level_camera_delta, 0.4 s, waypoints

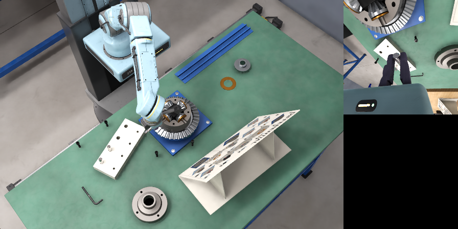R -111 1284 678, 0 99 13, 54 11 -83, 13. Base. Camera 1453, -3 87 49, 100 4 0

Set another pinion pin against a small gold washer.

R538497497484548518496 B500500500
